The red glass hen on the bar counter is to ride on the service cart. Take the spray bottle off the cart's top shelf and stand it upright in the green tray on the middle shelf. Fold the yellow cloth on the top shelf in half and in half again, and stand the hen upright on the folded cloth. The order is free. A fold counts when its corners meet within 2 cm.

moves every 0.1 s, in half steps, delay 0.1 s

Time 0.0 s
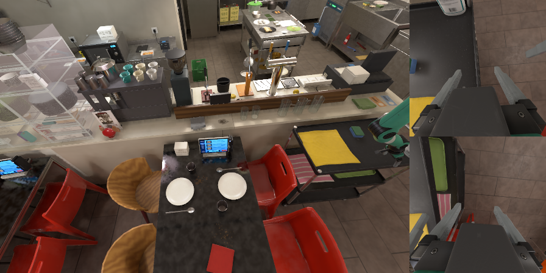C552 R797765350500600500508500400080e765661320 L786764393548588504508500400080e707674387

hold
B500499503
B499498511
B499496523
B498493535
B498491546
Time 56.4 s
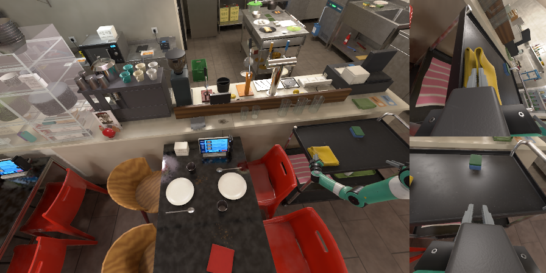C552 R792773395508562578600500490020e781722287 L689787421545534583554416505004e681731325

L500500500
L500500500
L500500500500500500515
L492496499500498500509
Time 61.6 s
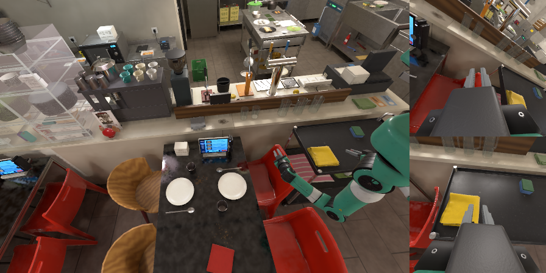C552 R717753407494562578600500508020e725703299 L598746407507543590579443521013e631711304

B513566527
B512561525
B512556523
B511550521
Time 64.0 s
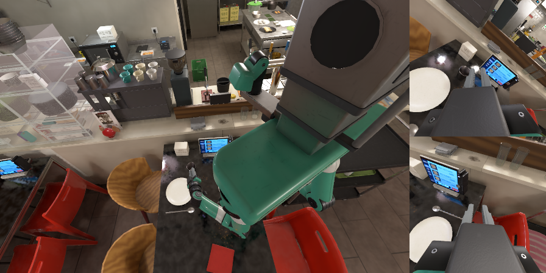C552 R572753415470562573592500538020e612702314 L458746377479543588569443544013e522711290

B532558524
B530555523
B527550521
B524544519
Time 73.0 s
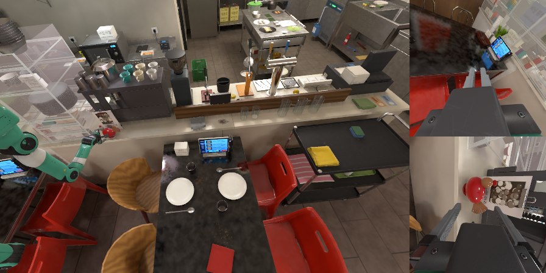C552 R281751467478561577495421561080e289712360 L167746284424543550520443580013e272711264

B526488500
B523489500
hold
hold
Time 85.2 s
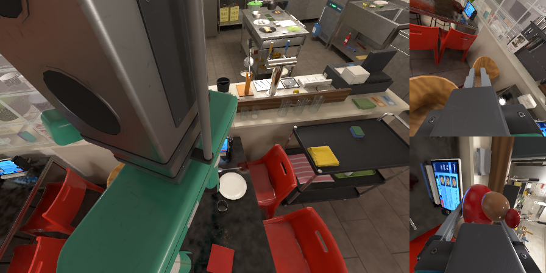C552 R502736443504563578504422563068e494701335 L366735289432543560531443576013e465701255

B435477493
B433476493
B431475492
B429475492
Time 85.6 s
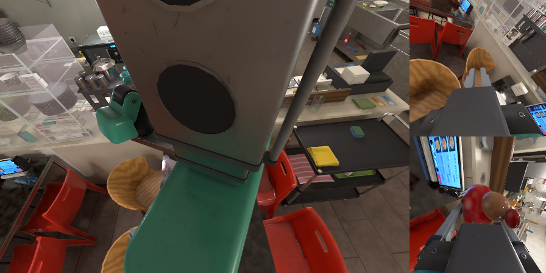C552 R534736441506563577505422563068e523701333 L395735290433543561532443576013e493701254

B429475492
B429475492
B429475492
B430475492
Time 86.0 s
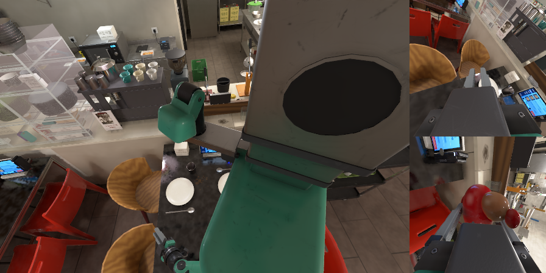C552 R569736438507563577507422563068e556701330 L427735290435543563534443575013e523701252

B432475493
B435476493
B438478493
B441479493
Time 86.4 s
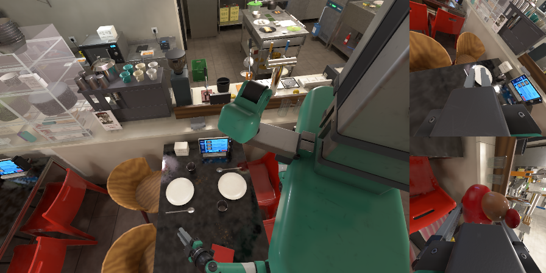C552 R603736435509563577508422563068e587701327 L457735290436543564536443574013e553701249

B444480494
B449482495
B454484495
B459485495
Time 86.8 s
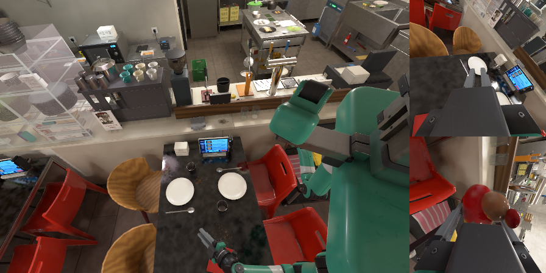C552 R629736431510563577509422562068e612701324 L481735289437543565537443573013e577701246

B465487496
B471489497
B477492498
B482494498
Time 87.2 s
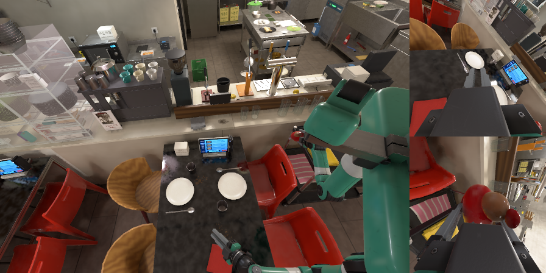C552 R645736429511563577510422562068e629701321 L495735288438543566538443573013e592701244

B489496499
hold
hold
hold
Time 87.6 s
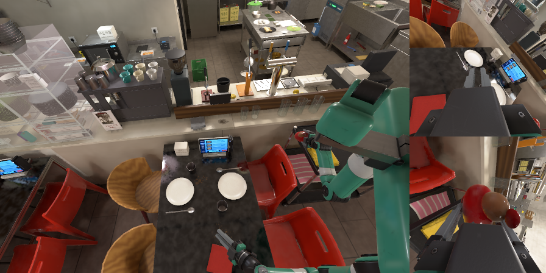C552 R650736428511563577510422562068e634701320 L499735288438543566538443573013e598701244

hold
hold
R524502496500506500500
R550510494498512502500
R586520491496520503500
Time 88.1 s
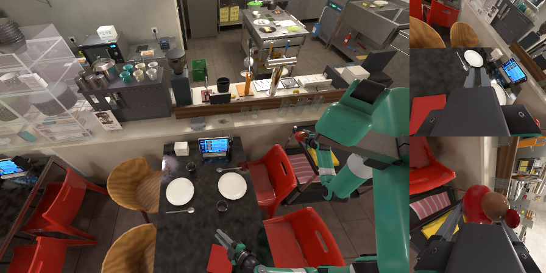C552 R650736428512563577510422562068e634701321 L499735288438543566538443573013e598701244

R611528487495528505500
R629538484492532503500
R637546483490534503500
R637556481486534504500
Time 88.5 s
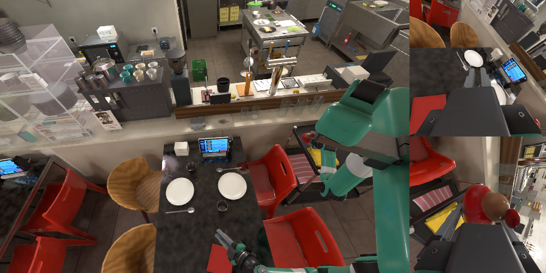C552 R665740426519565573520424562068e633701324 L499735288438543566538443573013e598701244

R635566481483534505500
R627576481477532508500
R619582482473528508500
R607586484469526511500
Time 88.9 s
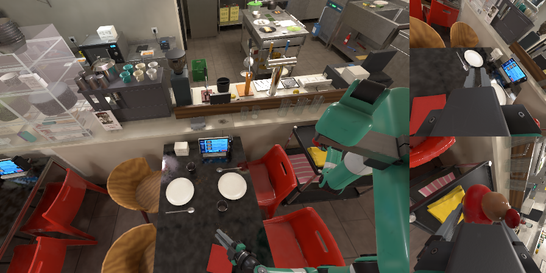C552 R686750423529572563533430564068e636701333 L499735288438543566538443573013e598701244

R593588484468522513500
R569586487468516515500
R543578491470510517500
R521570495474504516500
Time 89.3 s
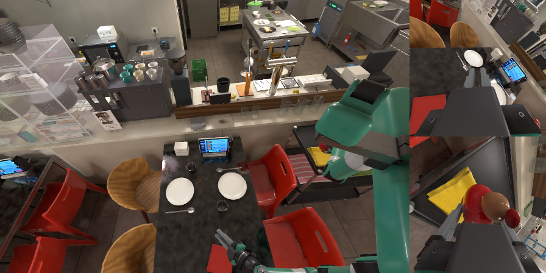C552 R701764421531583547545444569068e646700345 L499735288438543566538443573013e598701244

R508562497478502516500
R501554496482500513500
R499548496485500510500
R500538498491500507500
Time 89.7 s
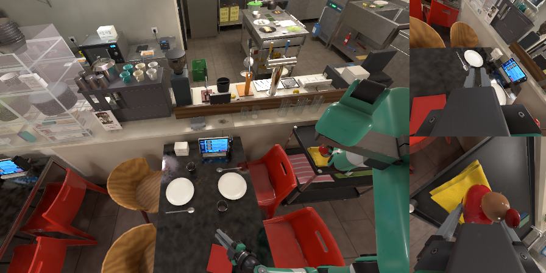C552 R703776420524591535551457575068e654695355 L499735288438543566538443573013e598701244

R500530500495500505500
R500518500
hold
R500502500
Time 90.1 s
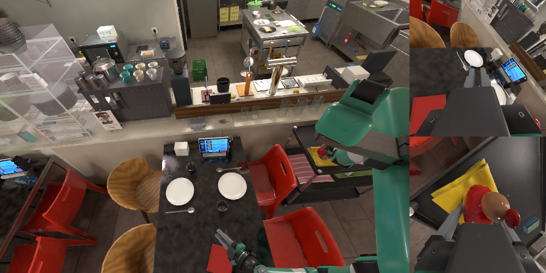C552 R703781420521593531552462576068e658692360 L499735288438543566538443573013e598701244

hold
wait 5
R501498504
hold
hold
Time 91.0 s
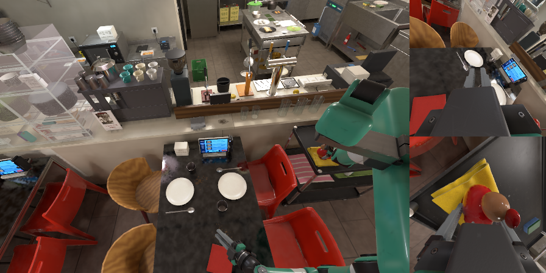C552 R703782420520593531553463576068e659692360 L499735288438543566538443573013e598701244

hold
R502498500
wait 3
R500502500
R500504500
R500506502
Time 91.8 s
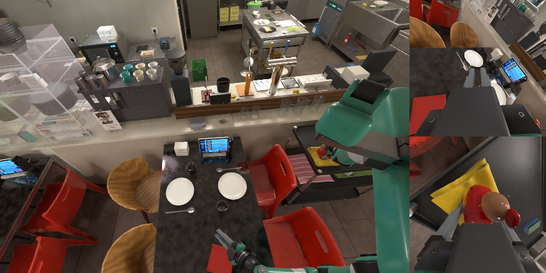C552 R703782420520593531553463576068e659692361 L499735288438543566538443573013e598701244

R500508502
R500508500
R500508500
R500496500
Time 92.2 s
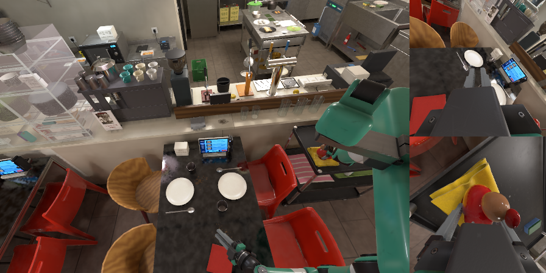C552 R703783420521593531552463576068e660691362 L499735288438543566538443573013e598701244

hold
hold
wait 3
R500502500
R500506500500500500514
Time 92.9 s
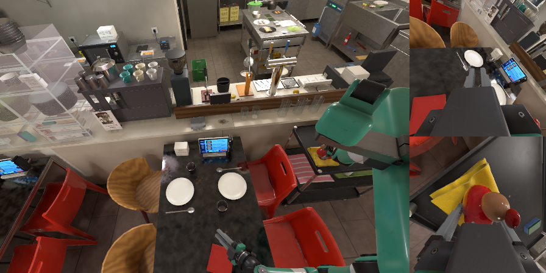C552 R703783420521593531553463576068e659691361 L499735288438543566538443573013e598701244

hold
hold
R500502500
R498498500
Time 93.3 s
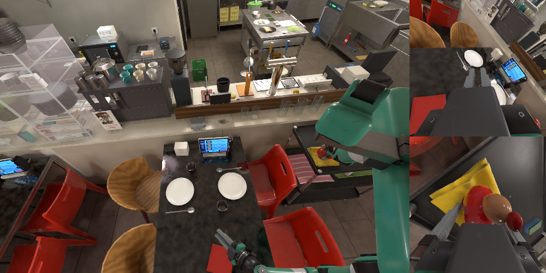C552 R703784420520593531553463576080e660691362 L499735288438543566538443573013e598701244

R495482497501502494500
R490460489502504490500
R483436478512502484500
R477418469524502482500
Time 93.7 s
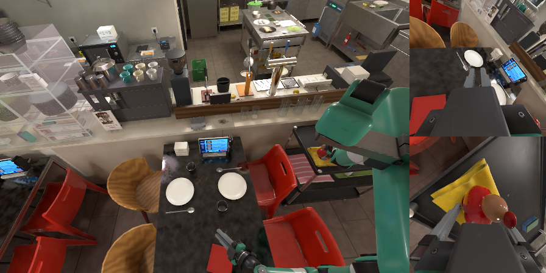C552 R703780420524592532552460576080e657693359 L499735288438543566538443573013e598701244

R466410451531500481500
R455410434535498480500
R445410421533498481500
R443410418531498481500
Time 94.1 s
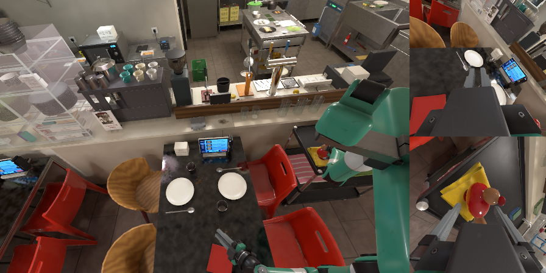C552 R698767412533583545547444568080e643701341 L499735288438543566538443573013e598701244

R453402432526500482500
R466394451520500485500
R479404471515500490500
R487422482509500493500
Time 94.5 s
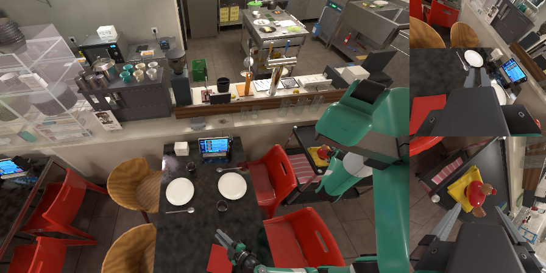C552 R690752402540573556541432560080e628700323 L499735288438543566538443573013e598701244

R494452489
R497474494
hold
R500496500502500500500
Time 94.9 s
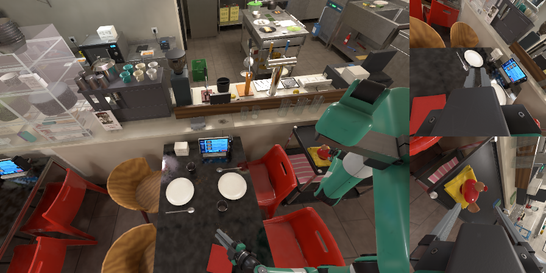C552 R689744400541571558540429558080e624699319 L499735288438543566538443573013e598701244

hold
hold
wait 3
L500500500500500500540
L500500500500500500540
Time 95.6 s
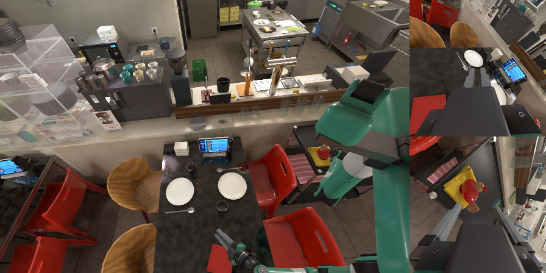C552 R689744400541570558540429558080e624699318 L499735288438543566538443573013e598701244

L500500500500500500540
L500500500500500500540
L500500500500500500540
L500500500500500500536
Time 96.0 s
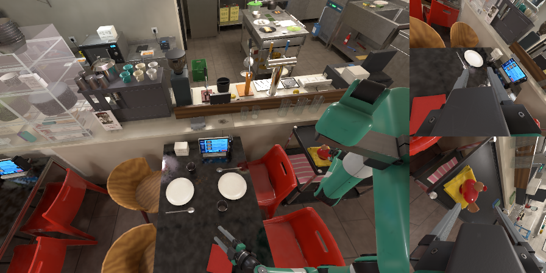C552 R689744400541570558540429558080e624699318 L499735288438543566538443573052e598701244

hold
hold
hold
hold
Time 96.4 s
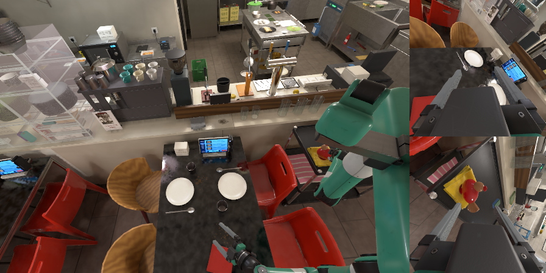C552 R689744400541570558540429558080e624699318 L499735288438543566538443573080e598701244

hold
hold
hold
hold
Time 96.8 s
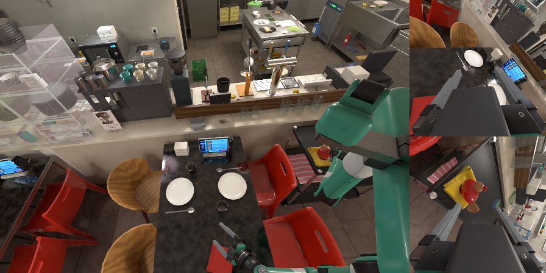C552 R689744400541570558540429558080e624699318 L499735288438543566538443573080e598701244

hold
hold
hold
hold
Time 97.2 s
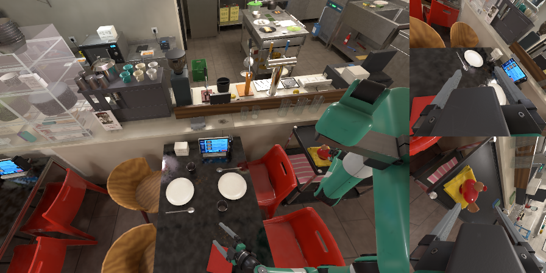C552 R689744400541570558540429558080e624699318 L499735288438543566538443573080e598701244

done
